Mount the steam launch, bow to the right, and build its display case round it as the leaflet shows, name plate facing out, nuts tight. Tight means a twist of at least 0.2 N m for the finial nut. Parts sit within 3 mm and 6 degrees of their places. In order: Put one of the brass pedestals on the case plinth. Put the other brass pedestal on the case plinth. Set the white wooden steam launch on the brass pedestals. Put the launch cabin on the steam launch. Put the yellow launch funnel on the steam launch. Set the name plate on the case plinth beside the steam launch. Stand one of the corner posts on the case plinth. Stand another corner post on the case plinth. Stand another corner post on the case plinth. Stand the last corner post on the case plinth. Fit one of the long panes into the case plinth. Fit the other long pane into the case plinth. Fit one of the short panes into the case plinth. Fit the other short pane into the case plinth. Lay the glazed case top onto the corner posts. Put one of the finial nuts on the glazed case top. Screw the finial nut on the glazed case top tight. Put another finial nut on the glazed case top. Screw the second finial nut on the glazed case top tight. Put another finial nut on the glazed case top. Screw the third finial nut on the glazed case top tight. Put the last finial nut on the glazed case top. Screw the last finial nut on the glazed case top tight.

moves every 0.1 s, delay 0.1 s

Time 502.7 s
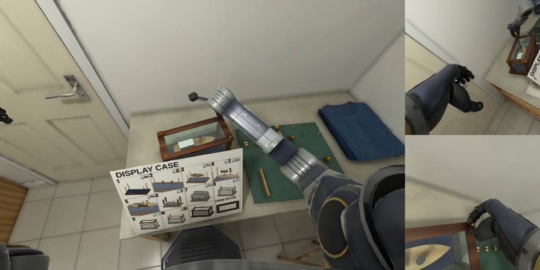C556 R517650376500600501525499597007t507536623i523555624m507563625r490543556l478542551e569615298 L385580303508598519465521409066t515494625i521413625m504413625r488412622l473411609e381590218 E491556

R502495498t497498499i500502499m501504500
R501497498t499497500i500504500m500505501
Rt503494501i500508501r500499502l501499502
Rt507494501i500508501m499500500r500498504l501498503
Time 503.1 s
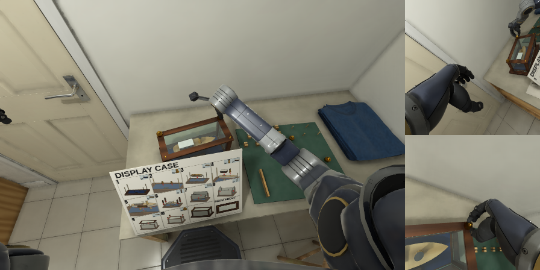C556 R518649375500600501523499597012t504534622i523557623m508566625r490543557l477542552e570615297 L385580302508598520465521409066t515494625i521413625m504413625r488412622l473411609e381590218 E491556

R501500500500496500500t508495501i500506501m499499500r500498506l501497504
R501500499500478500500t506497501i500504501
R501499498500461500500t504498501r500499504l501499503e525497490
R502499498500455500500r500500502
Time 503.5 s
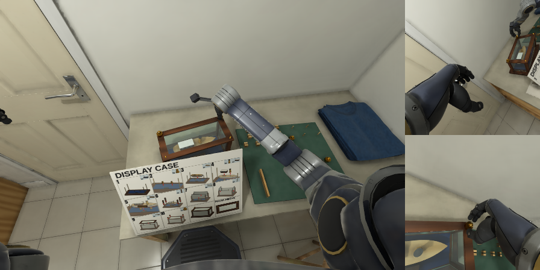C556 R518649375500600500508500600023t512528623i523565625m506567625r490541563l478539556e572615296 L385580302508598519465521409066t515494625i521413625m504413625r488412622l473411609e381590217 E491556

R503499498500454500500r500500502
R502500499500453501500l500501501
R502500500500453501500
R502500500500454501500l500501501
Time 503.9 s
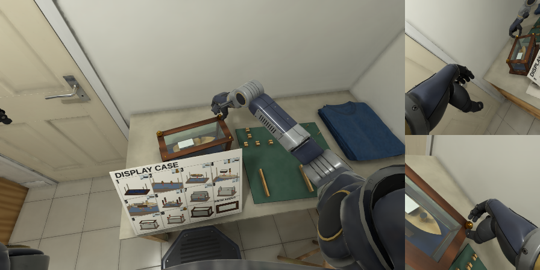C556 R517649375501600500442501581025t514527624i523566625m506567625r490541565l479539558e582610295 L385580302508598520465521409066t515494625i521413625m504413625r488412622l473411609e381590218 E491556

R501499499500458501500t501505500i500497500m500496500l500500501
R501500499500475501500
R501501499500492501500t500504500i500496500m500495500
R501505498t500504500i500496500m500496500
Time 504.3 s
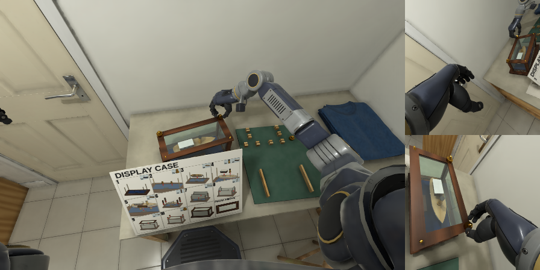C556 R518649375500600500408500539020t515529624i523565625m506565625r490541566l478539559e583604302 L385580302508598519465521409066t515494625i521413625m504413625r488412622l473411609e381590217 E491556

R500509498i500496500
R501510499500503500500t500503499i500500499m500498499
R501512499500506500500t501505498i500500499m500498499r500500499l501500499
R501515499499509499500r500500498l501500498e501505494
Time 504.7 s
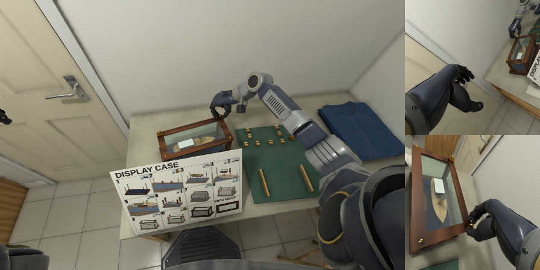C556 R518651375500600501407499538013t515532624i523560625m506561625r490541566l478539560e583605302 L385580302508598520465521409066t515494625i521413625m504413625r488412622l473411609e381590218 E491556

R501516499499513499500e502507492
R500515499499520500500r500500498l500501498e502512487
R500511497499527500500t502508499m500497499
R499511496499529500500t502508499i499497500m500497499
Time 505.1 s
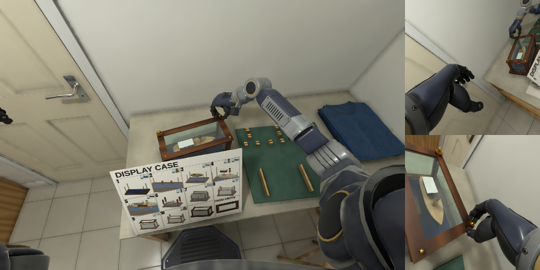C556 R518652376500600501418499557015t514532623i524562624m506561625r490541564l479539557e584607299 L385580303508598520465521409066t515494625i521413625m504413625r488412622l473411609e381590218 E491556

R498510495499530500500t502509498m500497499r500500499
R498510495500530500500t503510497i499496500m500496499r500501498l501500499
R497510496500530499500t503512496i499496499m500495498
R497510496499531499500t504513497i499496499
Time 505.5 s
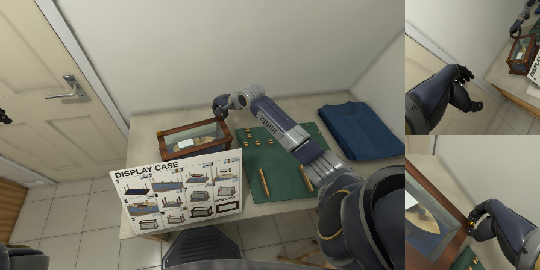C556 R518653376499600501451499587012t512533624i523560624m506560625r490541562l478540556e581613294 L385580303508598520465521409066t515494625i521413625m504413625r488412622l473411609e380590218 E491556

R497509497499531500500t505513497i499495499m500493498l500500499e482509499
R497508497500531500500t507514496m499492498r500500499e482506502
R498509498500528500500t508515496i499495499m499491497
R499510498499517500500t509517495i499495498m499489496l501500499
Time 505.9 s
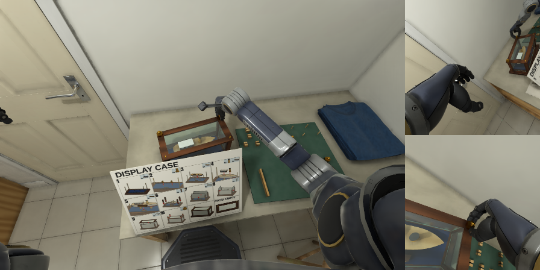C556 R518653377500600501494499600011t507534623i523558624m507562625r490541561l478540555e574616295 L385580303508598520465521409066t515494625i521413625m504413625r488412622l473411609e381590219 E491556

Rt509518494i499494497r500500499l501501499
Rt508517494i499493497m500493497r499501498l501501499
Rt508517494i498491497l500501499
R496508500t507517494i498490497m500494498r500501498l500500498
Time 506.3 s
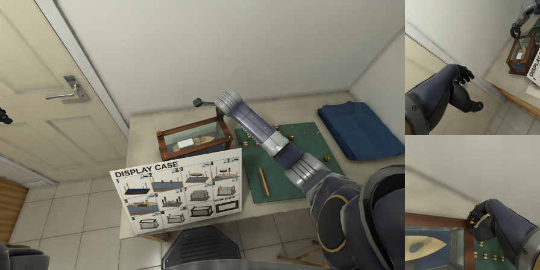C556 R518653376500600500509500600005t510538622i524560625m505556623r490541560l478540554e571616296 L384580303508598520465521409066t515494625i521413625m504413625r488412622l473411609e380590219 E491556

R496503500501498500500t507517494i497489497l500500498
R496497500501495500500t507515495i497490497m500496498r500500499
R496492500501494500500t504504499i498495498m501500499r500499502l501500502
R495488500501494501500t501495501i499499499m501504501r500499504l501499504
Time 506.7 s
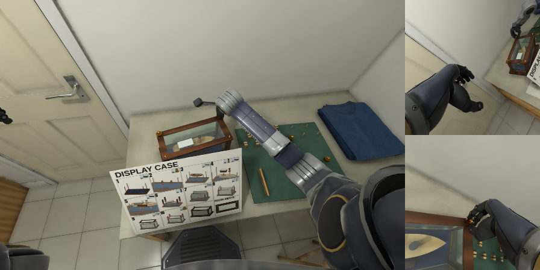C556 R518652376501600499506501600004t511540622i525563626m504555623r490542558l477541552e572616295 L384580303508598520465521409066t515494625i521413625m504413625r488412622l473411609e380590218 E491556

R495489499t500491502i500500499m501506501r500500502l500500502
Rt501493501i500503500m500505500r500500502l500500502
Rt500494501i500505500m500505500l500500501
Rt501494501i500503500m500505501r500499503l500500502
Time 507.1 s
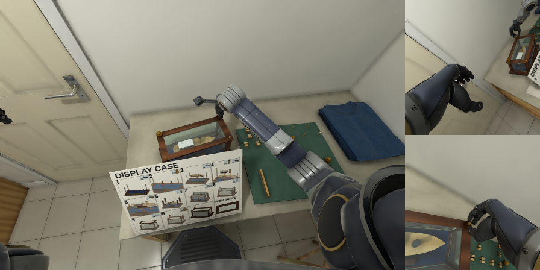C556 R517649375500600500501500600013t512534623i524564625m505560624r490542561l478540555e573615295 L385580302508598519465521409066t515494625i521413625m504413625r488412622l473411609e381590217 E491556

Rt502495501m501504501r500499503
Rr500499503l500500502
R502500500l501499502
R502500500m500501500l501499502
